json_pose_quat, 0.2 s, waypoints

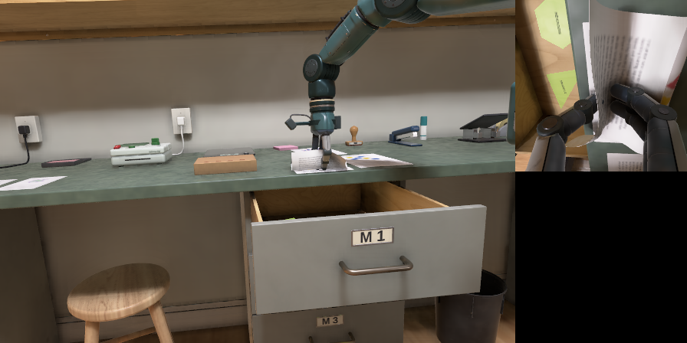R 527 312 201, -9 2 -100, 100 0 -9, 6, tips 0 -5 121, 10 15 123, -10 15 122. Camera -228 532 336, 98 -8 -18, -9 -99 -5
{"arm": {"position": [0.527, 0.312, 0.201], "rotation": [0.038, -0.705, -0.708, 0.024], "gripper": 0.006, "thumb": [0.000, -0.005, 0.121], "index": [0.010, 0.015, 0.123], "middle": [-0.010, 0.015, 0.122]}}

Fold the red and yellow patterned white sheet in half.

{"arm": {"position": [0.526, 0.313, 0.199], "rotation": [0.014, -0.708, -0.706, -0.004], "index": [0.010, 0.016, 0.123], "middle": [-0.010, 0.015, 0.123]}}
